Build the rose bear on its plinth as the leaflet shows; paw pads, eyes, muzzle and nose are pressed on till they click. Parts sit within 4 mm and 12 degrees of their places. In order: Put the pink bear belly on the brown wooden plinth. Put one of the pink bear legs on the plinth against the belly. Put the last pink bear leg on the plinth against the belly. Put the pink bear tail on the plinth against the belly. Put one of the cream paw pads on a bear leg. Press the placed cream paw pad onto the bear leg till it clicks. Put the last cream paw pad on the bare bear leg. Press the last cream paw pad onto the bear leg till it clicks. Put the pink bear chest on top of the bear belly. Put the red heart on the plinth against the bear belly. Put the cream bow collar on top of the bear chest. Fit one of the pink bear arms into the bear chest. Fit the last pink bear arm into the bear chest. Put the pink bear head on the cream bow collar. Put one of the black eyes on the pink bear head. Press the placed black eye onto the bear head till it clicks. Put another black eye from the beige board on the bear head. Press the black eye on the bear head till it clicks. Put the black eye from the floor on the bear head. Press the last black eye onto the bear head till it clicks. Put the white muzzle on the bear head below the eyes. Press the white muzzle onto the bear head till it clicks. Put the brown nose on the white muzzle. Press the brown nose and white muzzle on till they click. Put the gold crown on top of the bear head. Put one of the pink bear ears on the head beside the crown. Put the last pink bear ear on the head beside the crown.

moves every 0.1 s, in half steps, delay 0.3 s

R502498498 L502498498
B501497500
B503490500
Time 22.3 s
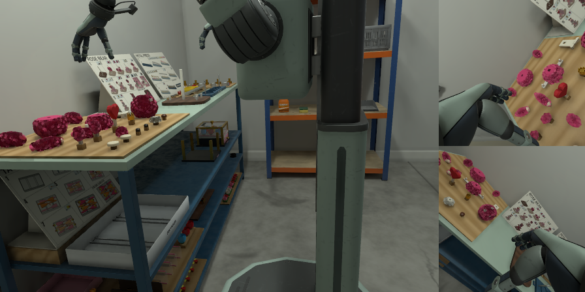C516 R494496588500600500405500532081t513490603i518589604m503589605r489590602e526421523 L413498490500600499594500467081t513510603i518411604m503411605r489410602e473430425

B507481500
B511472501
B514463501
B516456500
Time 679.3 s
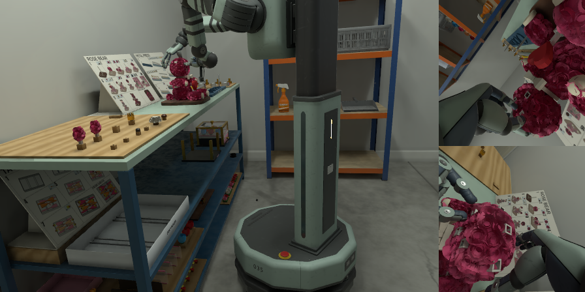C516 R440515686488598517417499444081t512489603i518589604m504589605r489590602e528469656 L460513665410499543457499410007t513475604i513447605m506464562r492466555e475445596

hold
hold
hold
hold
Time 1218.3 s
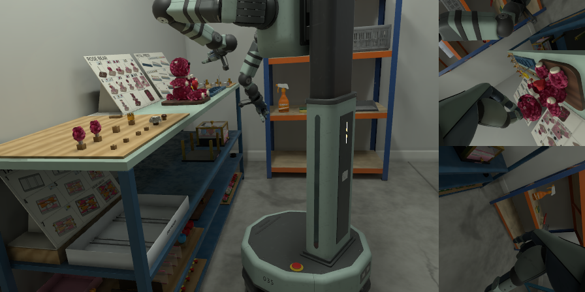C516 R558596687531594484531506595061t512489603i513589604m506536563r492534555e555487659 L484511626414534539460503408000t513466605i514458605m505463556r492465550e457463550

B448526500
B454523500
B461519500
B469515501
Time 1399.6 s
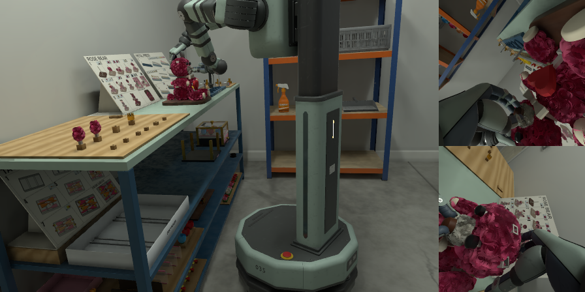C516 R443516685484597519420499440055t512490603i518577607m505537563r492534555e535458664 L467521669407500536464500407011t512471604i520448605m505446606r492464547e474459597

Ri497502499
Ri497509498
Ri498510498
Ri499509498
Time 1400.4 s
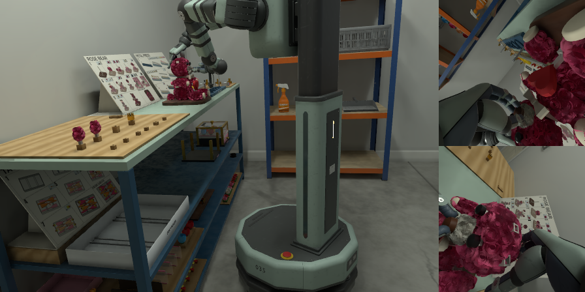C516 R443516685485597519420499440060t512490603i512588604m505537563r492534555e535458664 L467521669407500536464500407011t512471604i520448605m505447606r492464547e474459597

Lt502489497i499504499m500507497
L499498496t502491497i499503499m500506497
Lt502492498
L502498498t501493498i499502499m500505498
L503498497
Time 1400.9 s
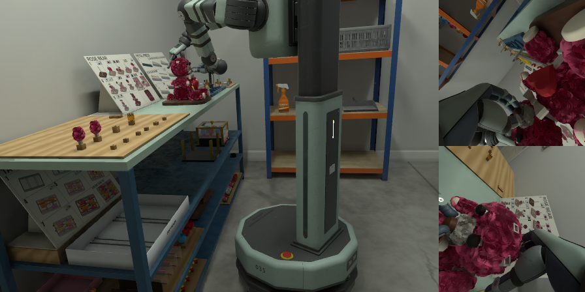C516 R443516685485597519420499440060t512490603i512588604m505537563r492534555e535458664 L467521669407500536464500407012t512472604i520448605m505447605r492464547e474459597

L505498497t501495499i500501500m500503499r500500501
hold
L505500497t500495499r500500502
Lt500496499r500501502
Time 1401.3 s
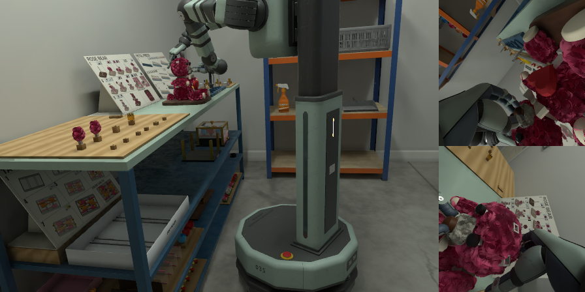C516 R443516685485597519420499440060t512490603i512588604m505537563r492534555e535458664 L467521669406499535465500406013t512473604i520448605m505447605r492464547e474459597

hold
L502498500t500496499i500502500m500504499
hold
hold
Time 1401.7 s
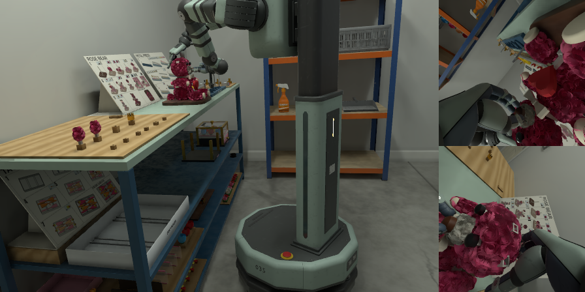C516 R443516685485597519420499440060t512490603i512588604m505537563r492534555e535458664 L468521669406499535465500406012t512472604i520448605m505447605r492465549e474459597

hold
Lt500495499m500504498
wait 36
Lt499496499
Lt500498500m500502500
Lt500501500i500499500m500499500
hold
Lt500501500m500499500
Lt500501500i500498500m500498500
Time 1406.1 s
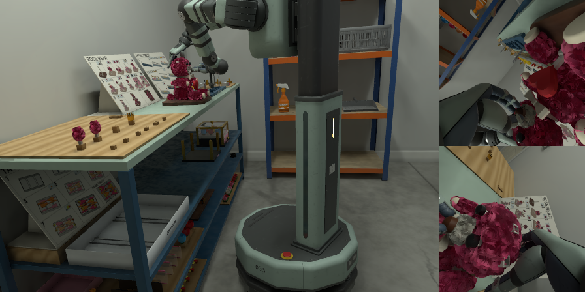C516 R443516685485597519420499440060t512490603i512588604m505537563r492534555e535458664 L468521669406500535465500406011t511472605i520449605m505447606r492465549e474459597

Lt500503500i500497500m500497500
Lt500508500i500494500m500494500r500500501
Lt501510500i500493500m500493500r500501503
Lt501507500m500496500r500501504
Lr500501504
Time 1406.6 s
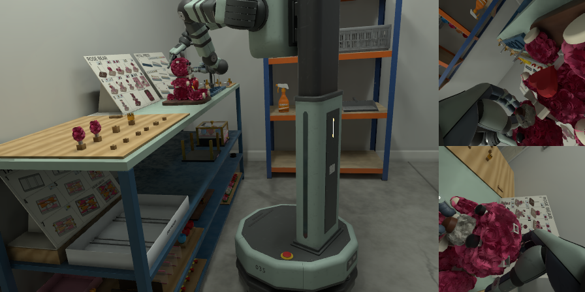C516 R443516685485597519420499440060t512490603i512588604m505537563r492534555e535458664 L468521669406499535465500406015t511473605i520447605m505445606r492465549e474459597

Lr500500503
Lr500500502
L500498498500498500500
L496498501500494500500r500500501
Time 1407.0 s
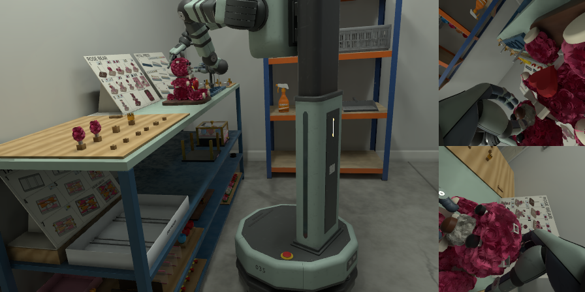C516 R443516685485597519420499440060t512490603i512588604m505537563r492534555e535458664 L468521669406499535465500406030t512482605i520440605m505439606r492466553e474459597

L495500503502490500500
L497500503500490500500
L498498500500494500500
hold
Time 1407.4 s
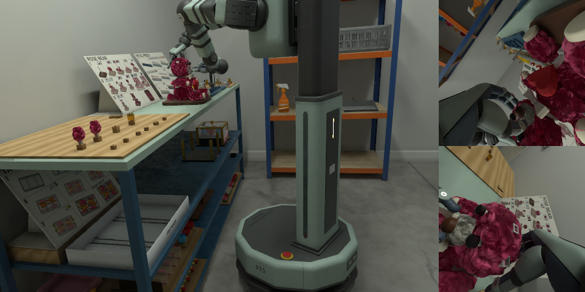C516 R443516685485597519420499440060t512490603i512588604m505537563r492534555e535458664 L467521669405500532468500405030t512482605i520440605m505439606r492466555e473461597

hold
hold
hold
hold
hold
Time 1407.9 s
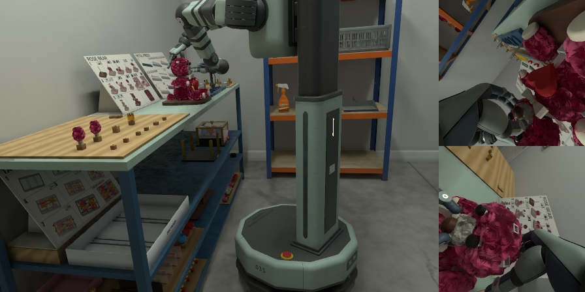C516 R443516685485597519420499440060t512490603i512588604m505537563r492534555e535458664 L467521670404500529471501404030t512482605i520440605m505439606r492466555e471464596

Lt500497500i500502500m500503500
Lt500495500i500505500m500506500
Lt500495500
Lt500495500i500505500m500506500
Lt500496500i500505500m500506500
Lt500496500i500505500m500506500
Lt500500499i500505500m500500499
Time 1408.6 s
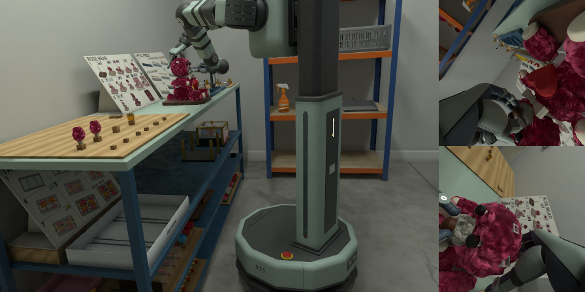C516 R443516685485597519420499440060t512490603i512588604m505537563r492534555e535458664 L467521670404500529471501404021t512478605i520444605m505444606r492466555e471464596

Lt500498500i500501500m500503499
Lt501493498i499502499m500504498r500500499
Li499501499r500500497
hold
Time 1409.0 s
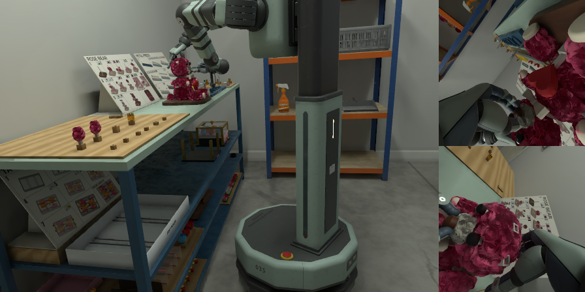C516 R443516685485597519420499440060t512490603i512588604m505537563r492534555e535458664 L467521670404500529471501404017t512477605i520448606m505447606r492466555e471464596

hold
Lt500495499r500499498
hold
L499500496
hold
Lt501493498i500503499m500505498r500500499
hold
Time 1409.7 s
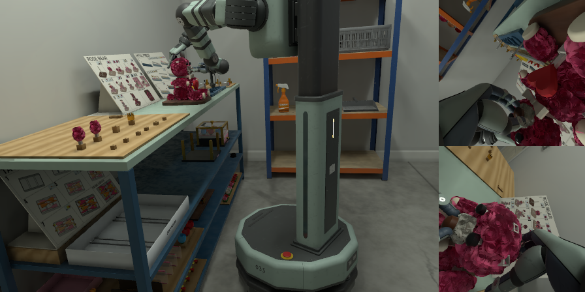C516 R443516685485597519420499440060t512490603i512588604m505537563r492534555e535458664 L467521670404500529471501404016t512476605i520448605m505447606r492465551e471464596

Lr500500499
hold
Lr500500499
hold
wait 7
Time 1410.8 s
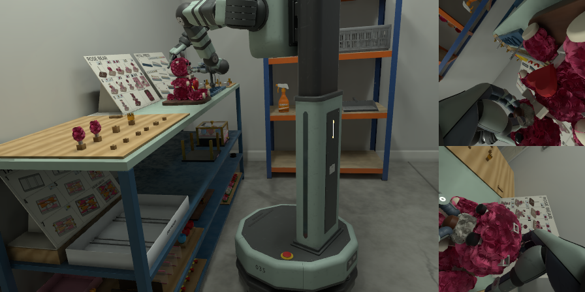C516 R443516685485597519420499440060t512490603i512588604m505537563r492534555e535458664 L467521670404499529471501404016t512476604i520448605m505447606r492465549e471463596

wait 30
L500498498
L500498500
L502498500
L504498499t501495500
L505500497m500504499r500500501
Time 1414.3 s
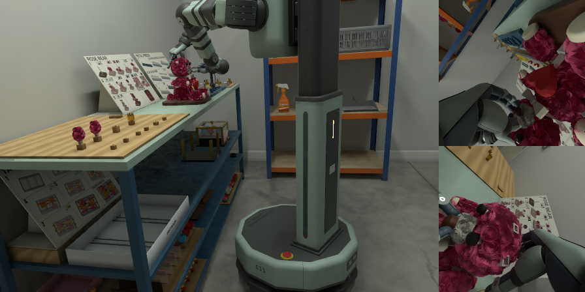C516 R443516685485597519420499440060t512490603i512588604m505537563r492534555e535458664 L467521669404500529471501404016t512475604i520448605m505447606r492465549e471463596

L505500497t501495499
hold
hold
hold
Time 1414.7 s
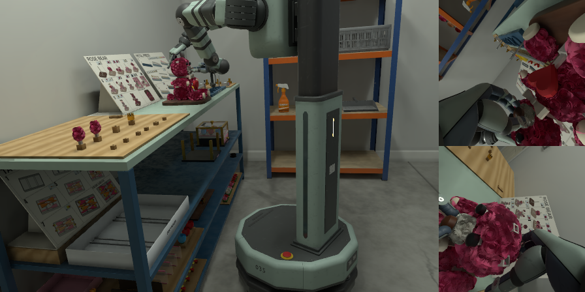C516 R443516685485597519420499440060t512490603i512588604m505537563r492534555e535458664 L467521670404500529471501404015t513476605i520448605m505448605r492465550e471464596

hold
hold
hold
L502498500
hold
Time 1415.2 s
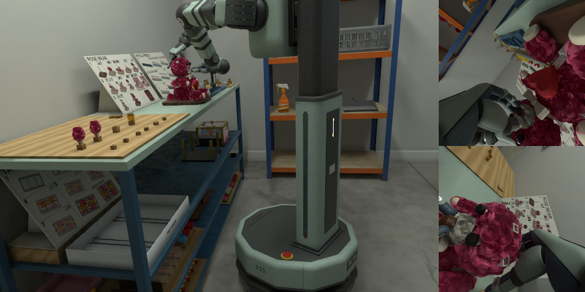C516 R443516685485597519420499440060t512490603i512588604m505537563r492534555e535458664 L467522670404500529471501404015t513476605i520448605m505448606r492465550e472464596

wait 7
Lt499494499
hold
hold
hold
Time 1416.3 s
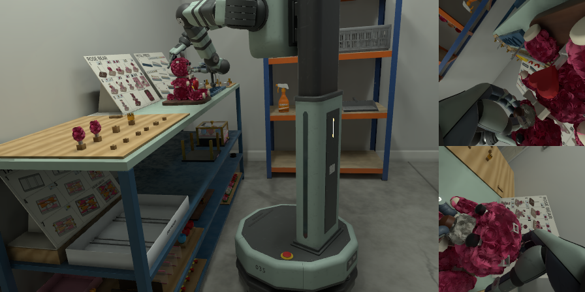C516 R443516685485597519420499440060t512490603i512588604m505537563r492534555e535458664 L467521670404500529471501404015t513476605i520448605m505448606r492465550e472464596

hold
hold
hold
hold
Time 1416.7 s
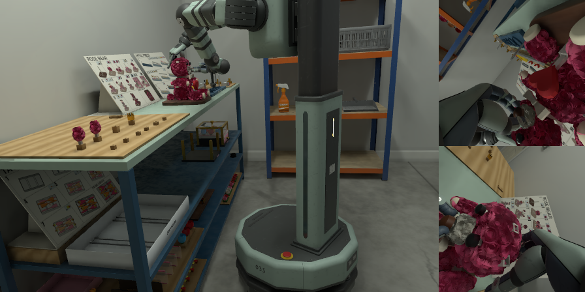C516 R443516685485597519420499440060t512490603i512588604m505537563r492534555e535458664 L467521670404500529471501404015t512476605i520448605m505448606r492465550e472464596

hold
Lt501494498
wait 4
Li499503499
hold
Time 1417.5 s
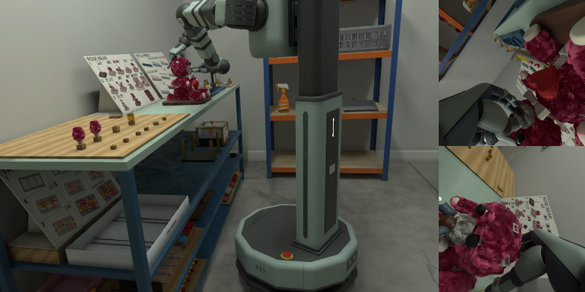C516 R443516685485597519420499440060t512490603i512588604m505537563r492534555e535458664 L467521670404500529471501404015t513476604i520448605m505448606r492465550e472464596

hold
Lr500500499
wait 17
L503498497t500490497i499504499m500505498
L505498497t500488497i499505499r500499499
L507498496r500499498
L507498496
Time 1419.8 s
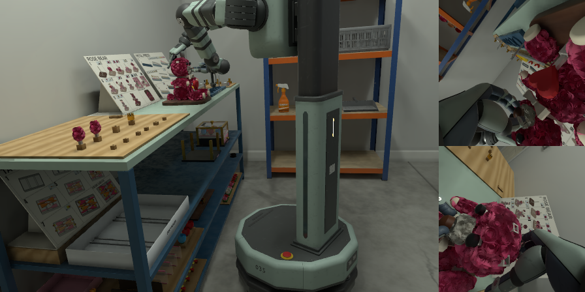C516 R443516685485597519420499440060t512490603i512588604m505537563r492534555e535458664 L467521670404500529471501404015t513476604i520448605m505448606r492465549e472464596

L508498498i499506498
L506498499
L503498497
hold
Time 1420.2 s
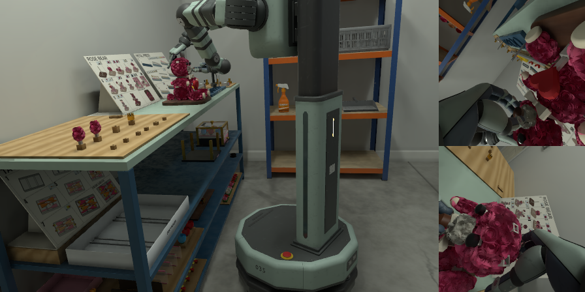C516 R443516685485597519420499440060t512490603i512588604m505537563r492534555e535458664 L469521669404500529471501404014t512475604i520448605m505448606r492464548e472464597

hold
Lt501492498i499504499m500504498
hold
hold
hold
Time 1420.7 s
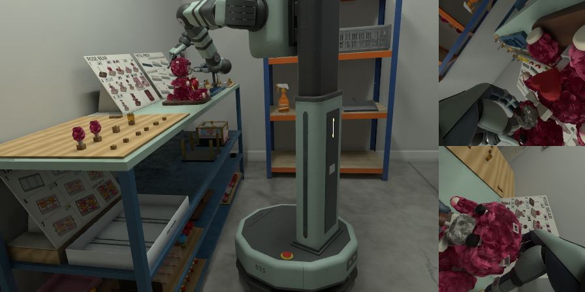C516 R443516685485597519420499440060t512490603i512588604m505537563r492534555e535458664 L469521669404500529471501404014t512475604i520448605m505448606r492464548e472464597

hold
L502500498
hold
hold
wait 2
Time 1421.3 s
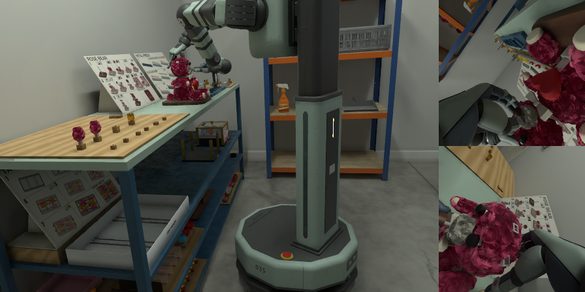C516 R443516685485597519420499440060t512490603i512588604m505537563r492534555e535458664 L469521669404500529471501404015t512475604i519448605m505448605r492464548e472464597

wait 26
L500498498
hold
L498498498
L498498498
hold
L500498498
hold
hold
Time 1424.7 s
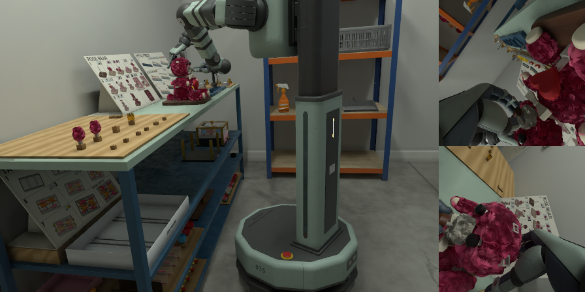C516 R443516685485597519420499440060t512490603i512588604m505537563r492534555e535458664 L469521669404500529471501404015t512475604i519448605m505448605r492464548e472464597

hold
Lm500503499
hold
hold
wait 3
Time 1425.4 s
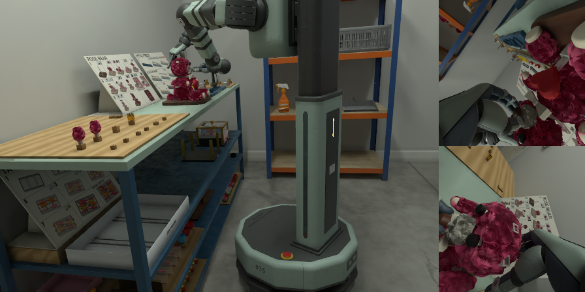C516 R443516685485597519420499440060t512490603i512588604m505537563r492534555e535458664 L469521669404500529471501404015t512475604i519448605m505448606r492464548e472464597

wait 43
L500500498
L497498497
L495498497
L496498499
L496498499
L496498499
L496498501
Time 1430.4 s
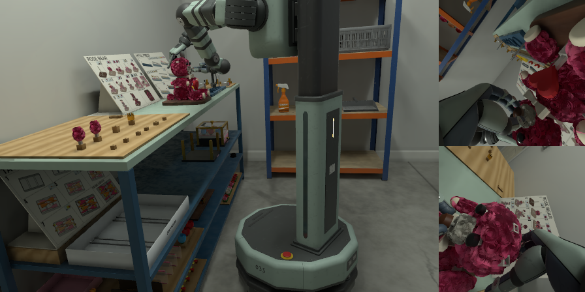C516 R443516685485597519420499440060t512490603i512588604m505537563r492534555e535458664 L468521669404500529471501404015t512475604i519448605m505448606r492464548e472464596

L496500501
hold
hold
hold
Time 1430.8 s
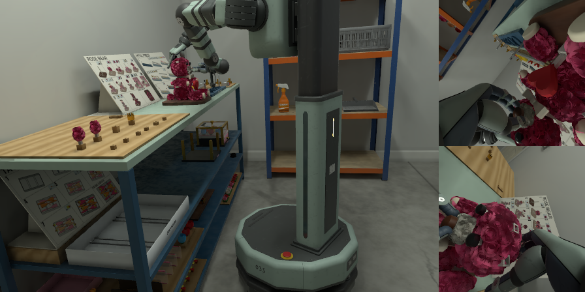C516 R443516685485597519420499440060t512490603i512588604m505537563r492534555e535458664 L467521670404500529471501404015t512475604i519448605m505448605r492464548e471464596

Lt500491497i500506498m500504499
Lt500489497
Lt501488497i499507498m500505499
Li499506498r500500499
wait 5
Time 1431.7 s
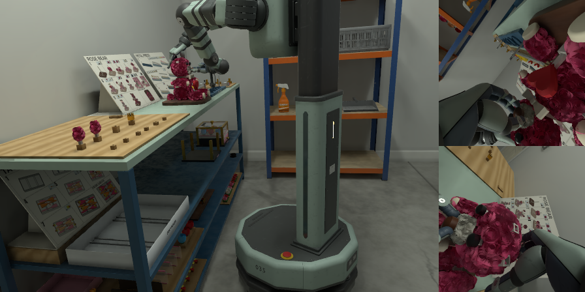C516 R443516685485597519420499440060t512490603i512588604m505537563r492534555e535458664 L467521670404499529471501404014t512475605i520448605m505448606r492464547e471464596

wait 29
Lt502488497i498506498m500504499
hold
hold
Lt502491497i499505498m500503499
Lt501497500i500502500m500501500
Lt500501500i501500500m500499500
Li500499500
Lt500501500m500498500
Li500499500
Lt500503500i500497500m500496501
L500498498t500507500i500492500m500490501r500501502
Lt500509499i500490500m500485500r500502505
Lt500507500m501485500r500502505
Li500495500m501494500r500501505
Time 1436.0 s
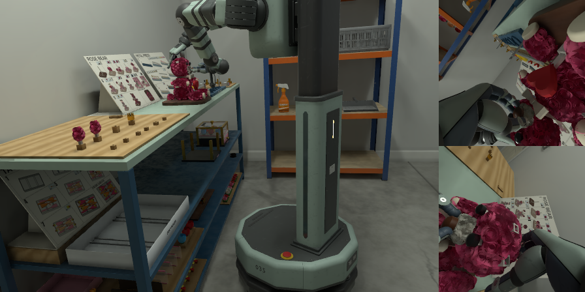C516 R443516685485597519420499440060t512490603i512588604m505537563r492534555e535458664 L467522670404500529471501404018t512477605i520446605m505447605r492464547e471464596

Li500498500m501501500r500500504
Lm500503500r500500503
Lr500500502
L503498497m500501500
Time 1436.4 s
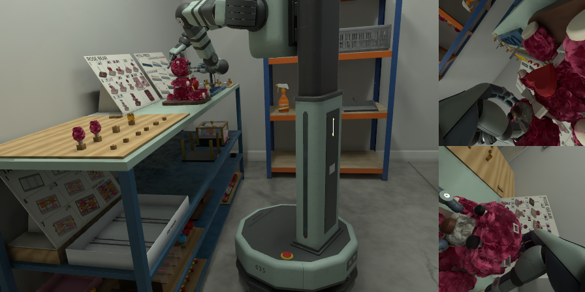C516 R443516685485597519420499440060t512490603i512588604m505537563r492534555e535458664 L466521670404500529471501404039t512486605i520436605m505432605r492466552e471464596

L507500496
L511500495
L515498495500504500500
L519498494502508500500
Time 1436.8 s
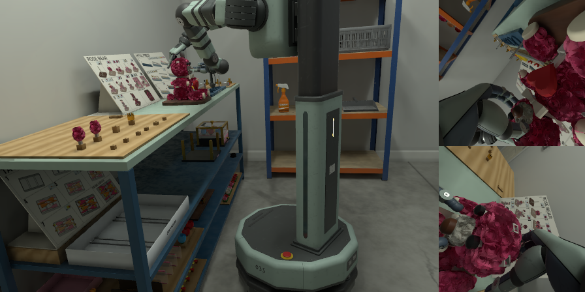C516 R443516685485597519420499440060t512490603i512588604m505537563r492534555e535458664 L467521670404500529471501404039t512486605i520436605m505435605r492466555e471464596

L521496491502514500500
L520498489502518500500
L516498490504518499500
L510496492502514500500
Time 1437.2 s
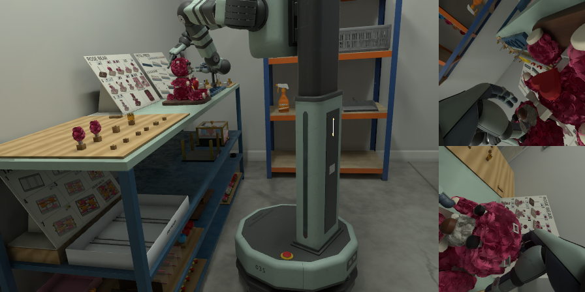C516 R443516685485597519420499440060t512490603i512588604m505537563r492534555e535458664 L470522669406500533467501406039t512486605i520436605m506435605r492466555e473462597

L505496493500508500500
hold
hold
L502500498
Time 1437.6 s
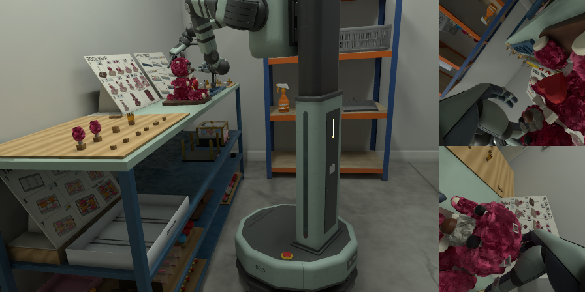C516 R443516685485597519420499440060t512490603i512588604m505537563r492534555e535458664 L473521668410499544456503410039t512486605i520436605m506435605r492466555e481454601

hold
hold
hold
hold
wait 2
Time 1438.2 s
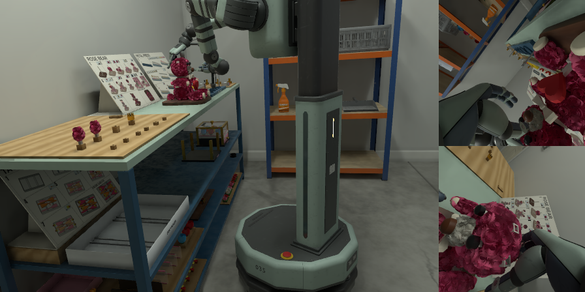C516 R443516685485597519420499440060t512490603i512588604m505537563r492534555e535458664 L473521667410499544456503410039t512486605i520436605m506435605r492466555e482453602

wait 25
Lt508495500i500493500m500498500r500500501
Lt532480496i501480498m500486502r500500511
Lt544461483i502460489m499467500r498486536
Lt537447469i502457482m498451490r495446543
Lt508443461i501467482m498452480r493419521
Lt492460471i500484488r495424492
Lt492482486i500493494m500491493r499464487
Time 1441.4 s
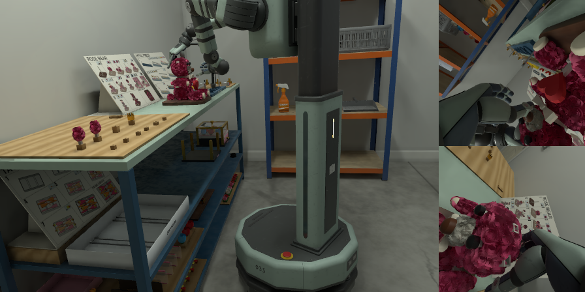C516 R443516685485597519420499440060t512490603i512588604m505537563r492534555e535458664 L473521667410499544456503410040t549463598i522407601m505413608r491464579e482453602

Lt494496498i498502502m500503503r500491493
Lt497509506i493525517m499530516r501513508
Lt490520511i492553523m500569505r502549512
Lt481532508i495568515m501579476r505576488
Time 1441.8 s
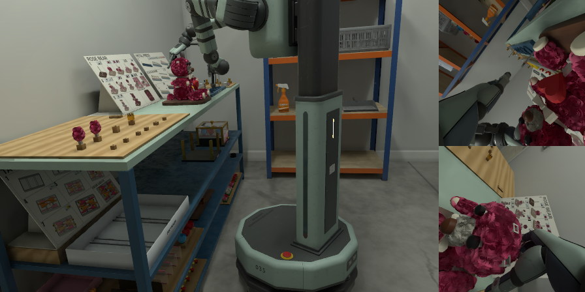C516 R443516685485597519420499440060t512490603i512588604m505537563r492534555e535458664 L473521667410499544456503410024t552416564i522383585m504376590r485384588e482453602

Lt472538498i498554503m502557460r505567462
Li500530497r504535457
Lt487516495
Lt494505497i501504499m500501494
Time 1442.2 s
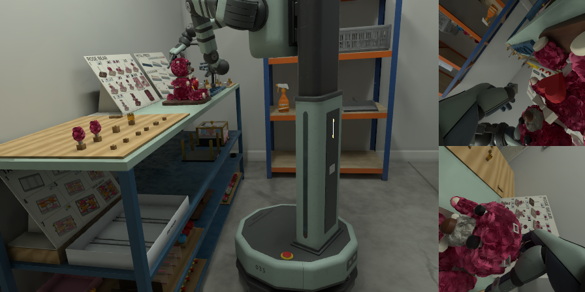C516 R443516685485597519420499440060t512490603i512588604m505537563r492534555e535458664 L473521667410499544456503410000t537439575i514439608m504453588r489448593e482453602

Lt497502498i501504499m500500496r500500497
Lt499502498
Lt499502499i500501500
hold
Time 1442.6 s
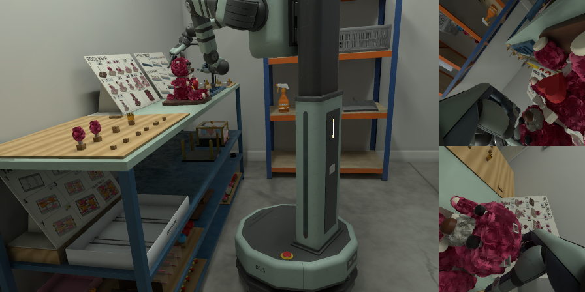C516 R443516685485597519420499440060t512490603i512588604m505537563r492534555e535458664 L473521667410499544456503410000t519460568i514458605m505463564r492466557e482453602

L498498500t499501500
L495498505
L491498506
L490498502
L492500500
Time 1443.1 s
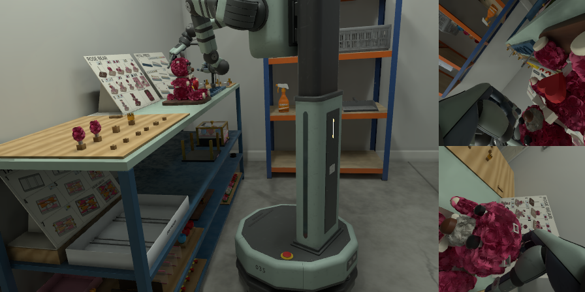C516 R443516685485597519420499440060t512490603i512588604m505537563r492534555e535458664 L473521668410499544456503410000t518462567i515460605m505463562r492466556e482453602

L494498499
L496498499
hold
hold
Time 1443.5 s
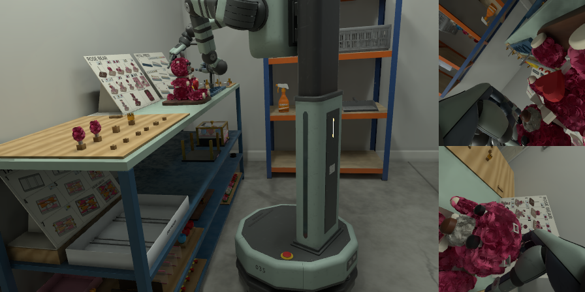C516 R443516685485597519420499440060t512490603i512588604m505537563r492534555e535458664 L471521669410499544456503410000t518463567i515460605m505463562r492466556e481453601

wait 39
R505498497
R509498496 L500498500
R511498495
R511498494 L500498500
